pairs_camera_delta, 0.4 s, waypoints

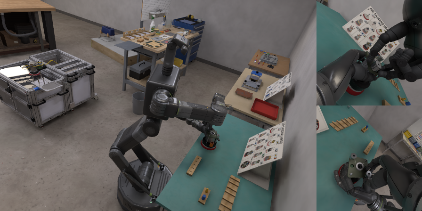R 356 163 1445, -14 81 57, -46 45 -76, 27, tips 15 26 124, 23 68 126, 6 67 126, -10 40 66, -21 40 59. L 374 227 1445, 11 65 -75, -98 -5 -19, 51, tips 15 -17 128, 27 -87 127, 3 -81 131, -13 -118 118, -30 -109 99. Base. Camera 1840, 14 -81 -56

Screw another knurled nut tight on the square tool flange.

R: position x=-1 y=+0 z=+0 rotation rx=+6.7 ry=-38.8 rz=-26.9 grip=+1 thumb thumb_x=+0 thumb_y=+1 thumb_z=+0 index index_x=+0 index_y=+0 index_z=+0 middle middle_x=+0 middle_y=-1 middle_z=+0 ring ring_x=+0 ring_y=+0 ring_z=+0 little little_x=+1 little_y=+0 little_z=+0 | L: position x=+0 y=+0 z=+0 rotation rx=+0.2 ry=+0.1 rz=-0.3 grip=-15 thumb thumb_x=+1 thumb_y=-31 thumb_z=-5 index index_x=-2 index_y=+19 index_z=+0 middle middle_x=+0 middle_y=+9 middle_z=-2 ring ring_x=+0 ring_y=+0 ring_z=+0 little little_x=-1 little_y=-1 little_z=-1 | base forward=+0 left=+0 turn_left=+0.0
